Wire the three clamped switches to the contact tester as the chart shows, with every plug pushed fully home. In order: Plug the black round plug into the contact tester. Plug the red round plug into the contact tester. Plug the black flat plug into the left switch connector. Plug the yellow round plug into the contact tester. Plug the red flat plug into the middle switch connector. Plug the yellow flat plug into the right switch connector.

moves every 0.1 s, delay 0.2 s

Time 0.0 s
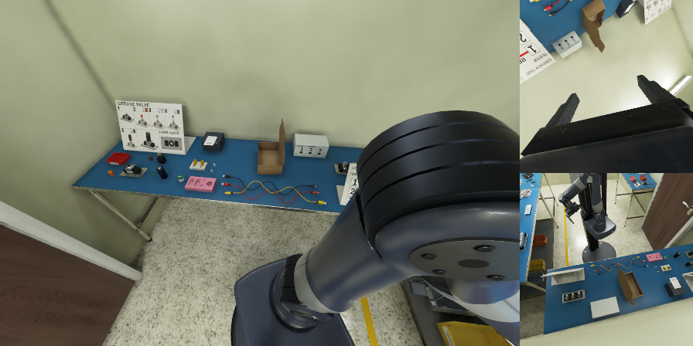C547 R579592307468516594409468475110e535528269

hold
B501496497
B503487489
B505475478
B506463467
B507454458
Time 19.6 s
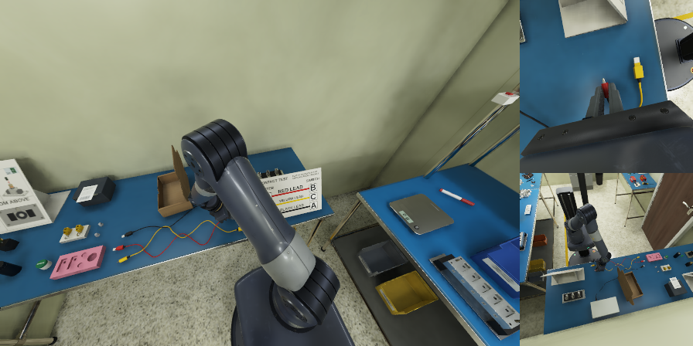C547 R473679350538591514537499407011e483553312

R496488517497483503500
R495489519498483503500
R492492519499483503500
R490495519499482503500
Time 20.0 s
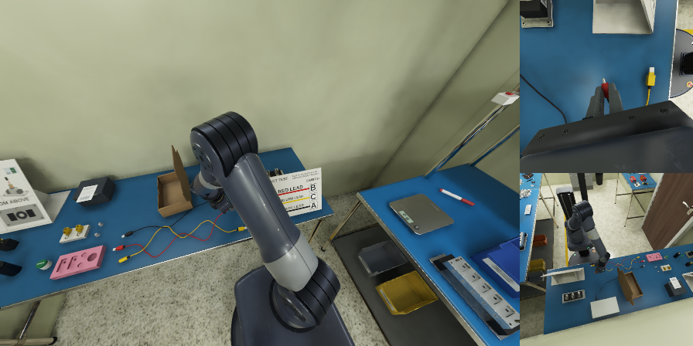C547 R471674358530594519559497419011e488550312

R488497520499482502500
R488498520499482502500
R488498519500482502500
R489498519500482502500
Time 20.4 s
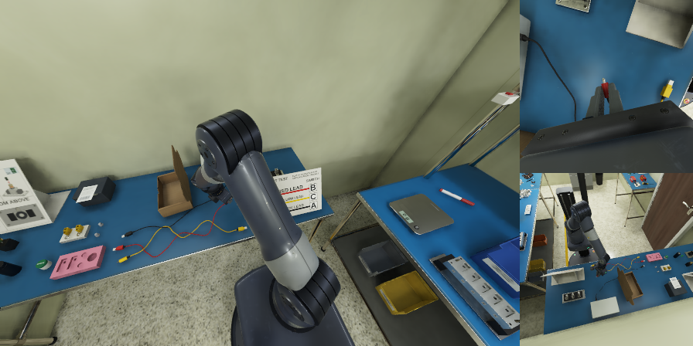C547 R465673366521595524579498438011e489550314

R489498520501482502500
R488497520501482502500
R487497519501482501500
R486497519502482501500
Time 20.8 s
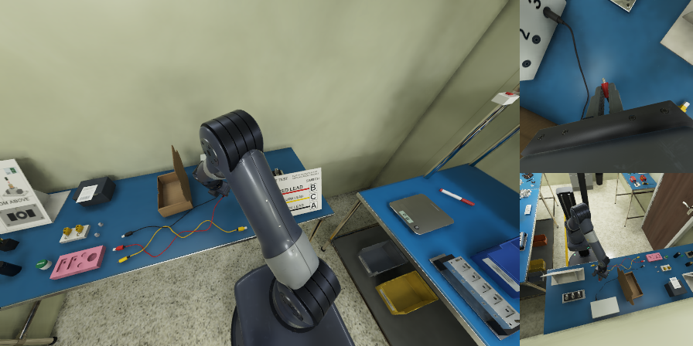C547 R460672375511595529593501462011e490552317

R486499518503483501500
R486499518503483500500
R486499519503482500500
R487499518503482500500
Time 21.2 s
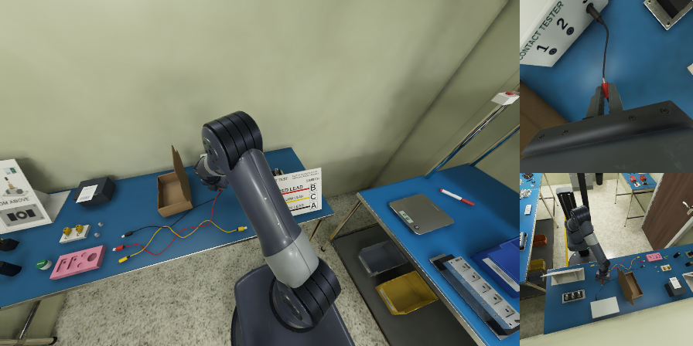C547 R453671384502594534599502488011e489554319

R487499518504483500500
R486500519505483500500
R485503521504485500500
R484506523503489500500
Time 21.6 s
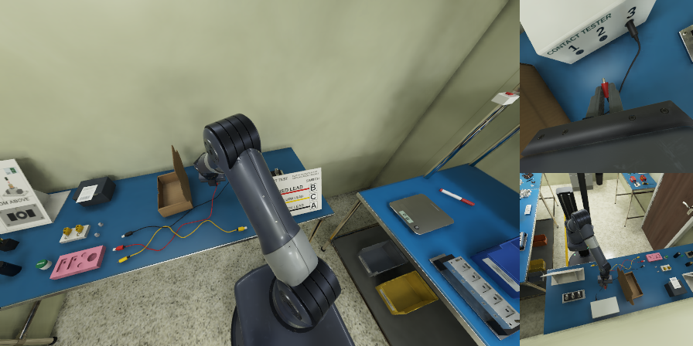C547 R447672392493592538599501515011e488557323

R487512522502493500500
R490515519
R494511512501499500500
R498505505
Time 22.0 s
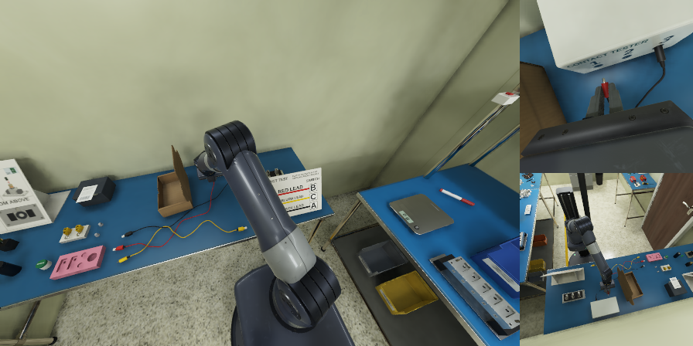C547 R441677402489591540596500527011e485566329

hold
R501500500
hold
R501499499
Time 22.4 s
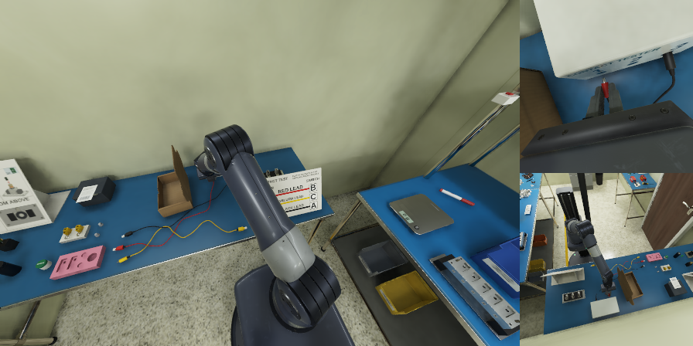C547 R440678403489591540596500527011e484568330

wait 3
R501499500
R500498501
R500497501
R501497501
R501497503
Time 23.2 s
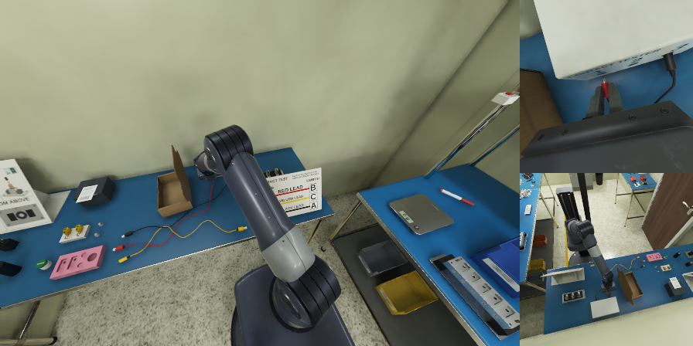C547 R440678404489591540596500527011e484568330

R500498505
R499498505
R500498504
R500499505
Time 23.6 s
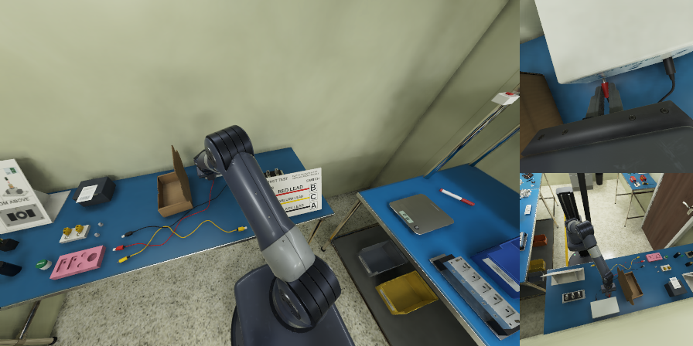C547 R439677405489591540596500527011e484568331

R500499506
R500499506
R500499507
R499499508501500501500
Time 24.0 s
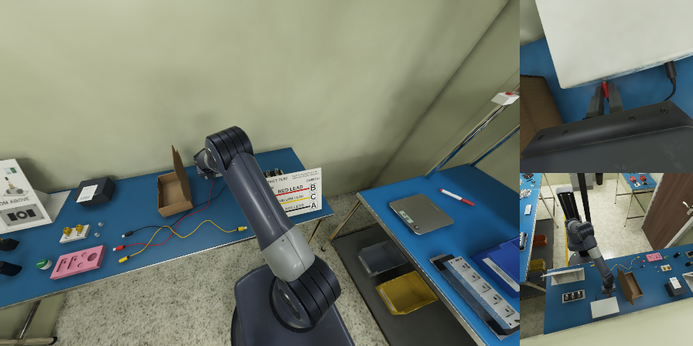C547 R439677407489591539596500527011e484570332

R499499508
R499499506
R501499500501500500500
hold
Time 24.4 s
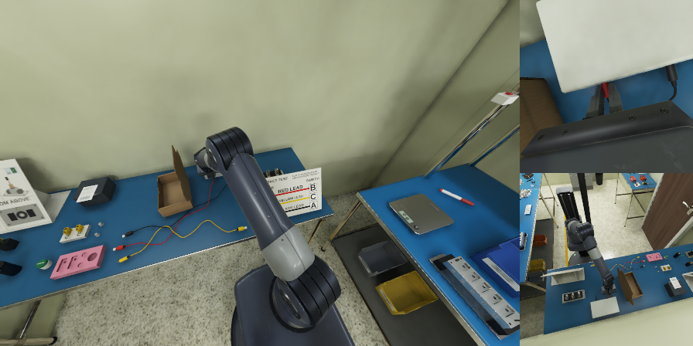C547 R439677408489591539596500527011e484570333

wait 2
R502499501
hold
R502499501501500501514
R502499501501501501513
hold
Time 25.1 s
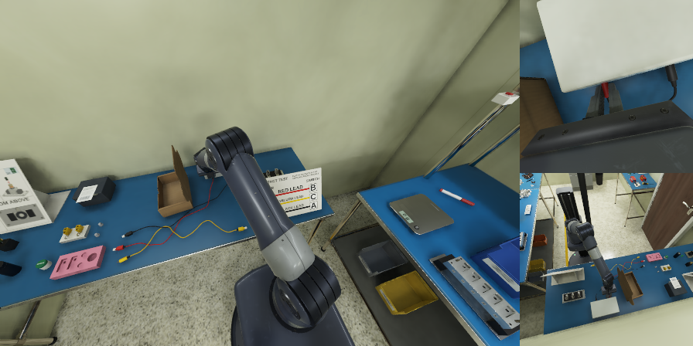C547 R439677408489591539596500528011e485570332

R501499499500500500500
R501496498
R502492497
R503486491
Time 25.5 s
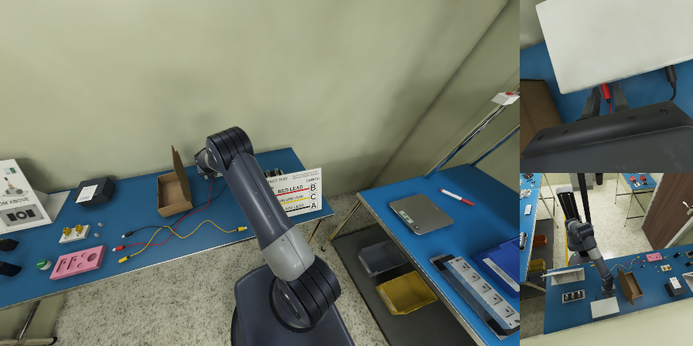C547 R439677408488591540596500527024e485570332

R505480483499502502500
R508476472496504504504
R511476462493506507500
R513478453491509509497
